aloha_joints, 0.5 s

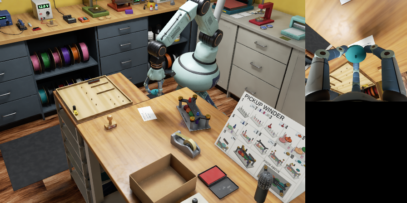R joints 101 40 87 12 55 -11, -131 -561 929, 0 -2 -100, -13 -99 2, 47, tips 0 -32 146, 26 15 146, -28 16 146. Torso joints 233. Base. Camera 533 -1814 1824, -40 73 -56, 88 48 1
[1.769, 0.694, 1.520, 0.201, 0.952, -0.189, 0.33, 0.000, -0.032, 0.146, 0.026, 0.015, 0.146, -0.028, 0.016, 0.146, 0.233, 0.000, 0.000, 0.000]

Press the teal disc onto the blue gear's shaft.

[1.571, 0.649, 1.525, 0.209, 0.958, 0.064, 0.23, 0.000, -0.020, 0.142, 0.011, 0.006, 0.140, -0.012, 0.007, 0.140, 0.233, 0.000, 0.000, 0.000]
